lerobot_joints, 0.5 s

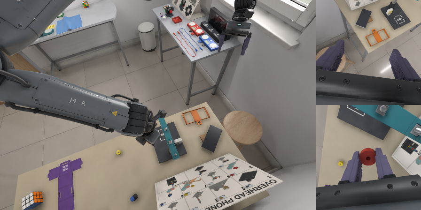R joints 38 86 -89 114 -42 -22 -157, 232 -451 210, 0 0 -100, 100 -7 0, 31. L joints 13 45 -34 118 -59 -15 -139, 373 82 334, 15 -71 -69, -98 -21 0, 94. Torso joints 657. Base. Camera 407 -561 818, -34 39 -86, 85 51 -10
{"right_j1.pos": 38.0, "right_j2.pos": 86.0, "right_j3.pos": -89.2, "right_j4.pos": 113.9, "right_j5.pos": -42.3, "right_j6.pos": -21.5, "right_j7.pos": -157.5, "right_grip.pos": 33, "left_j1.pos": 12.7, "left_j2.pos": 45.4, "left_j3.pos": -34.0, "left_j4.pos": 118.1, "left_j5.pos": -59.1, "left_j6.pos": -14.5, "left_j7.pos": -139.0, "left_grip.pos": 100, "t1.pos": 657.3, "forward.pos": 0.0, "left.pos": 0.0, "turn_left.pos": 0.0}

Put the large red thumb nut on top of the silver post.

{"right_j1.pos": 46.7, "right_j2.pos": 78.7, "right_j3.pos": -81.1, "right_j4.pos": 112.0, "right_j5.pos": -60.5, "right_j6.pos": -19.5, "right_j7.pos": -163.5, "right_grip.pos": 2, "left_j1.pos": 12.6, "left_j2.pos": 45.4, "left_j3.pos": -34.0, "left_j4.pos": 118.1, "left_j5.pos": -59.1, "left_j6.pos": -14.5, "left_j7.pos": -139.0, "left_grip.pos": 100, "t1.pos": 657.3, "forward.pos": -0.1, "left.pos": -0.2, "turn_left.pos": 0.0}
